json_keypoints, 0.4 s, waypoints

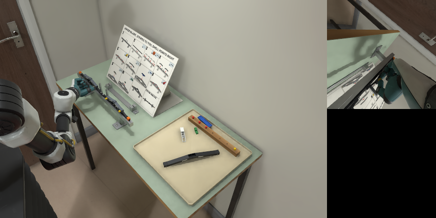R 575 -426 99, 35 -93 -13, 87 37 -34, 0, tips 19 35 105, 19 54 107, 7 43 71, -10 40 63, -20 37 58. Base. Camera -517 -358 916, 68 -27 -68, -37 -93 0
{"arm": {"points": [533.4, -314.5, 114.9, 566.3, -429.6, 102.4, 583.6, -422.2, 95.6], "thumb": [18.5, 35.1, 105.4], "index": [18.9, 54.4, 107.0], "middle": [6.6, 42.9, 71.0], "ring": [-9.5, 40.4, 62.9], "little": [-19.7, 37.1, 57.6]}, "base": [0.0, 0.0, 0.000]}

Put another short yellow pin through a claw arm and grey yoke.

{"arm": {"points": [534.4, -316.6, 114.9, 567.0, -431.9, 102.5, 585.0, -424.2, 95.4], "thumb": [18.5, 32.6, 105.9], "index": [18.9, 56.4, 107.1], "middle": [6.5, 43.0, 71.5], "ring": [-9.7, 40.5, 63.2], "little": [-19.3, 37.2, 57.5]}, "base": [-0.1, -0.1, 0.001]}
